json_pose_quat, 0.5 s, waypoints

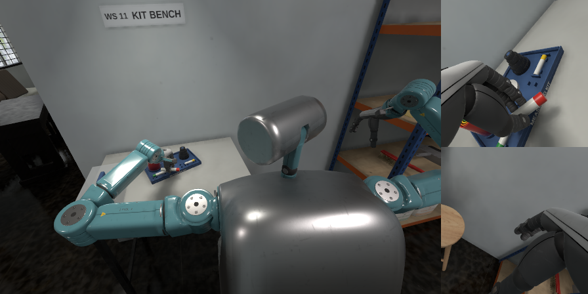R 415 -386 223, 0 0 -100, 100 0 0, 96, tips 15 -12 123, 21 106 124, 4 106 125. L 516 396 61, 13 -1 -99, -99 7 -14, 11, tips 15 -32 124, 24 -58 126, 7 -59 125. Base. Camera -212 187 616, 85 -3 -53, -6 -100 -4
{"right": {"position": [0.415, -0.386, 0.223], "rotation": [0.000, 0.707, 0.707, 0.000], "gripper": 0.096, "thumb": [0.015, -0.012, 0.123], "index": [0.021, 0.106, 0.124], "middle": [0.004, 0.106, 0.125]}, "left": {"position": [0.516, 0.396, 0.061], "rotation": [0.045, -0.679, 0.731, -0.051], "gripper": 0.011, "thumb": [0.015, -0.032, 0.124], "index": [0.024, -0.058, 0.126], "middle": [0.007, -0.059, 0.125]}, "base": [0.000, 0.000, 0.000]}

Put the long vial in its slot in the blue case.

{"left": {"position": [0.551, 0.385, 0.062], "rotation": [0.071, -0.802, 0.591, -0.057], "gripper": 0.000, "thumb": [0.016, -0.040, 0.122], "index": [0.023, -0.053, 0.124], "middle": [0.006, -0.054, 0.124]}}
